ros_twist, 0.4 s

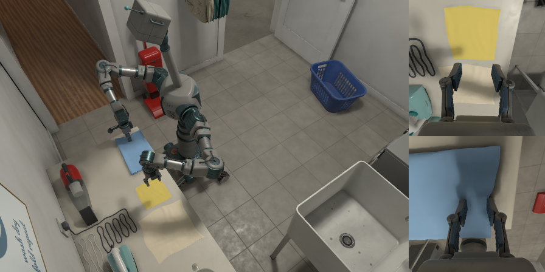R 402 -72 780, 0 0 -100, -9 -100 0, 36. L 425 386 925, 1 0 -100, -100 5 -1, 55. Base. Camera 596 1156 2310, -32 -51 -80, -85 53 0

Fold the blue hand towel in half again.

right_twist: {linear: {x: 0.002, y: 0.022, z: -0.001}, angular: {x: -0.01, y: 0.01, z: 0.00}}
right_gripper: {position: 0.018}
left_twist: {linear: {x: 0.000, y: 0.000, z: 0.000}, angular: {x: 0.00, y: 0.00, z: 0.00}}
left_gripper: {position: 0.055}
cmd_vel: {linear: {x: 0.000, y: 0.000}, angular: {z: 0.000}}
